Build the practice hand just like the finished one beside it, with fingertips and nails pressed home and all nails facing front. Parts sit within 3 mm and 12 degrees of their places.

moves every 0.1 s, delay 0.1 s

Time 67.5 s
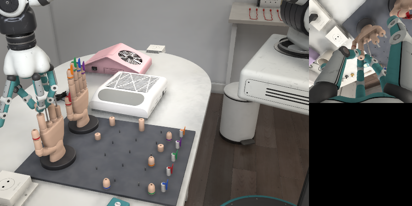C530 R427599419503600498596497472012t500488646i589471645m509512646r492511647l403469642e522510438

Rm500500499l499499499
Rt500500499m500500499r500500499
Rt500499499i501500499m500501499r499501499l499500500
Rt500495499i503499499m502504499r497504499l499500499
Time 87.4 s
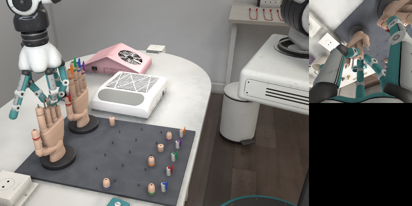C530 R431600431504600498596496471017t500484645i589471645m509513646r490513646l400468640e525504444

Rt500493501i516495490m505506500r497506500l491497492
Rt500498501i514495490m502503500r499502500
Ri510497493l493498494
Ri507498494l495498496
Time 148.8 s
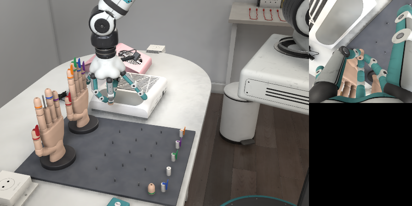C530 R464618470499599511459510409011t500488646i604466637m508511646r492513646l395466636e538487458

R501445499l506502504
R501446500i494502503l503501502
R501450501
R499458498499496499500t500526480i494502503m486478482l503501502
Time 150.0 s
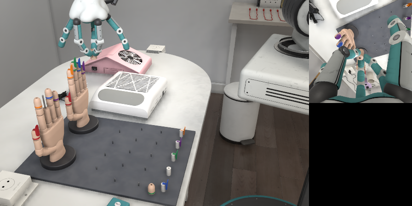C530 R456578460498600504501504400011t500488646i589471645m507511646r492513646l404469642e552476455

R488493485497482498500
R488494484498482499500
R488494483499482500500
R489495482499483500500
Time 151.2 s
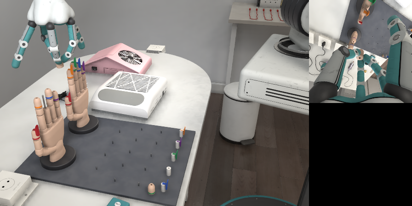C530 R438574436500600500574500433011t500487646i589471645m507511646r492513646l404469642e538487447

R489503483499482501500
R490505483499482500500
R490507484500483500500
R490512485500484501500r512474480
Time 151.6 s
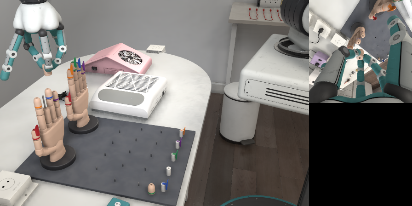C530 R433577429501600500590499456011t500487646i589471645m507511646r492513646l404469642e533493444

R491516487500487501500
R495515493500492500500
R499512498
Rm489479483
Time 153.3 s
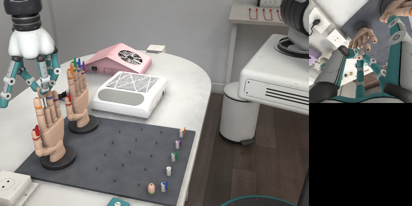C530 R429589425501600500596499471011t500486646i589471645m506510645r491511646l404469642e527502441

R502505501498500503500t499528479r514476480
R503511501497500506500t499528479
R504514502497500507500t499528479m490479484
R503514501497500506500t499522485m492484489r511481486
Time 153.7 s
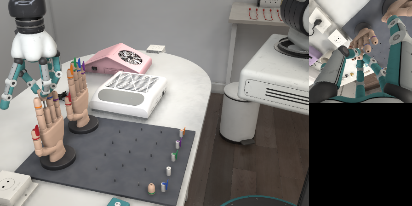C530 R429592425496600497596503471011t500487646i589471645m506510645r491511646l404469642e528499442

R502511501t500508496m497494497r504493496
R502507500499500501500t500499500m500501500r500501500
hold
R502500500t500500499m500500499r500500499
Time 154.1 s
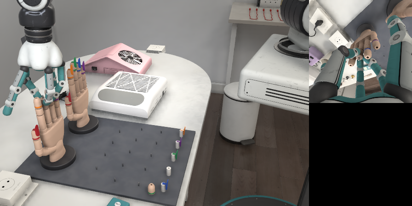C530 R429597425491599495595507471013t500485646i589471645m507511646r490513646l404469642e529497443

Rt500500499m501500499r500500499
Rt500498500m502502500r498502500
Rt500493500i508497496m506507500r496506500l495498496
Rt500491500i513496492m507508501r495507501l491497494
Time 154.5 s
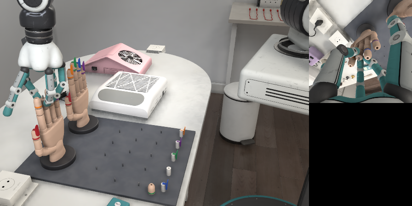C530 R430598425491599494595507471016t500483646i589471645m508512645r489514646l404469642e529497443

Rt500494500i513496492m505506501r497505501l487496490
Ri513496491l490497492
Ri510497493l492498493
Ri508497494
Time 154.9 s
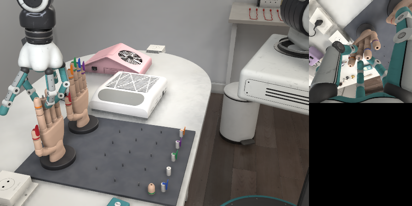C530 R430598425491599494595507471033t500475646i603467637m514519646r485520647l393465634e529497443

Ri505498495l497499497
Ri503499497
R501494501
R502485501i504499496
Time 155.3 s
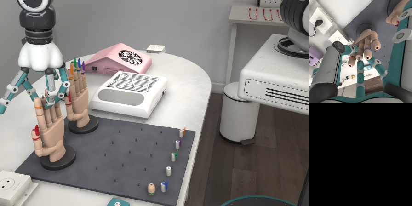C530 R430598425491599494595507471033t500475646i610464632m514519646r485520647l388464630e529497443

R504475500500503500500i504499496
R507465498500509499500
R513462495500514497500
R520467491500516497500
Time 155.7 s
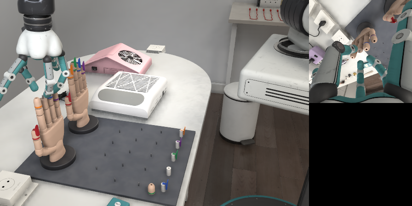C530 R431588425491599495593506465033t500475646i610464632m514519646r485520647l388464629e533493443

R527478488499517497500
R534489486499518496500
R537500486499518496500
R536509486499518497500
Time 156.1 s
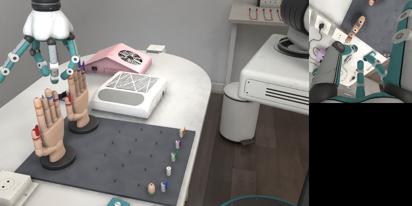C530 R442578420495600496581502442033t500475646i610464632m514519646r485520647l388464629e541485442

R536514486498517497500
R535517487498517497500
R533519488498518497500
R532520488498518497500
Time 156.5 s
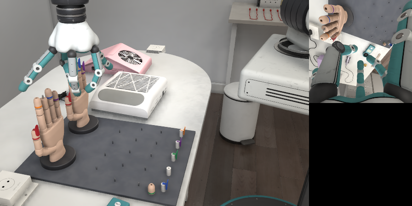C530 R457584413498600494563497422033t500475646i610464632m514519646r485520647l388464629e549479440

R531522488497517497500
R530523487497517498500
R529524488497518498500
R528526490497518498500
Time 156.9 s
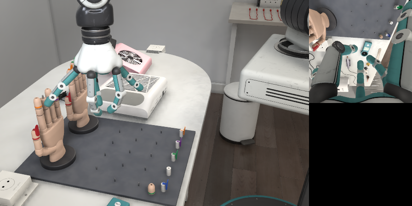C530 R470594407500600491539492408033t500475646i610464632m514519646r485520647l388464629e553477439

R527527491497517498500
R527527491497517498500
R526527490497518499500
R525528490497518499500
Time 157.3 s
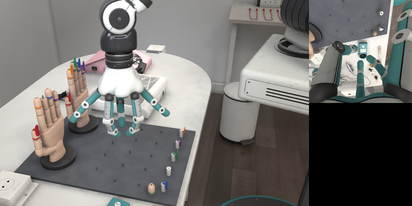C530 R482607403500599487513487402033t500475646i610464632m514519646r485520647l388464629e554476437

R525529491496517499500
R524530491496517499500
R522531492497515500500
R518530493498511500500
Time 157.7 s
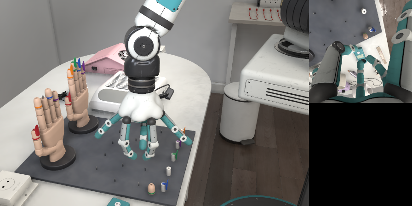C530 R492620398497598482486482403033t500475646i610464632m514519646r485520647l388464629e553478433

R513526497499507500500
R506519499
R503511501
R501504501
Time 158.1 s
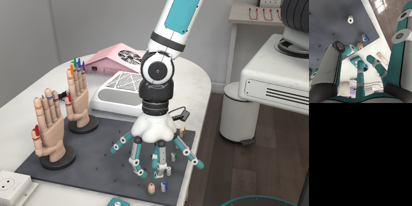C530 R497631396495598481474481405033t500475646i610464632m514519646r485520647l388464629e548482429

hold
hold
hold
R500505498
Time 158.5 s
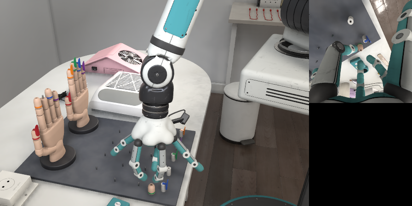C530 R497633396495598481474480405033t500475646i610464632m514519646r485520647l388464629e547483429

R500513496
R500518496
R499519498t500501500i503499497m499499500r501498500
R500516500t500504500m498496500r503496500
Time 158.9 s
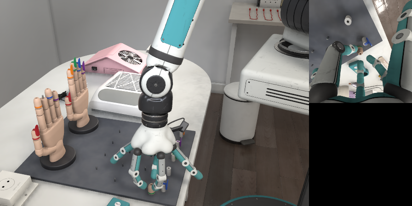C530 R497639394495598481475481405033t500475646i610464632m514519646r485520647l388464629e544487427

R501511501
Rt500504500m497496500r503496500
Rt500504500m497496500r503496500
R501499500t500504500m497496500r503496500
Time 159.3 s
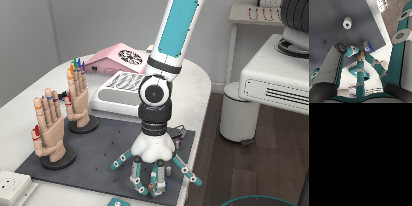C530 R497643394495598481475480405023t500480646i610464631m511515647r488516647l388464629e541490425

Rt500504500m497496500r504495499
Rt500504500m497496500r504495499
Rt500504500m497496500r503496500
R500493501t500502499i502499498m498498499r502498499
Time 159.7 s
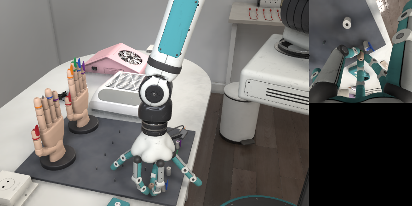C530 R497643394495598481475480405014t500484647i611464631m509512647r491512647l388464629e541490425

R499485502500499500500t500513492i500500499m492489492r508489492l503501503
R495475503500495500500t500524483i497501502m486482484r514481484l505501504
R490467505501489500500t500529478i495502504m484479480r516478480l506502505
R486465507502485500500i495501504m484480482l506502505
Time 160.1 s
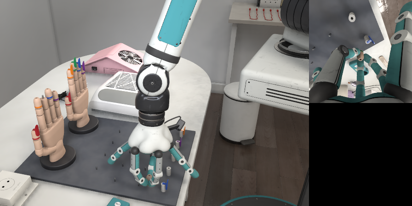C530 R495635395496598481480480404010t500485646i606466635m508509646r492510646l391465632e544487428

R483468509502483500500t500527479i497501502l506502505
R481470510503482499500i498500501r515480482l506502504
R479470509503482500500l506502504
R477471510502482500500t500526480i501500499r516480482l506502504
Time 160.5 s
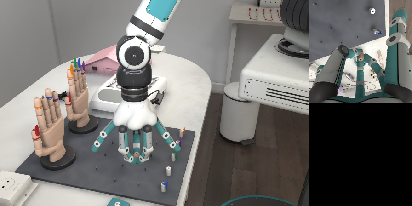C530 R487621399501599484506484401009t500486645i598468641m508509646r492510646l398467638e548482432

R476472511502482500500l507502504
R475474511502483501500l507502504
R475476511502483501500l507502504
R475476511503482501500
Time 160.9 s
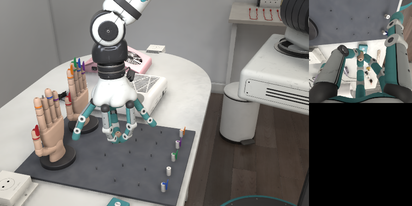C530 R476610404504599488532487406009t500486645i595469643m508509646r492510646l406469642e548481436

R475476511503482501500m483481482l504501502
R475477511502482501500
R475477513502482502500
R474477513502482502500
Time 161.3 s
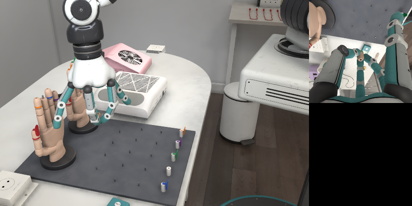C530 R464600409505600493557491418010t500486645i595469643m508510646r492510646l410471645e545483437

R474477512502482502500
R473479512501483502500
R472481512501483502500
R472483513502482502500
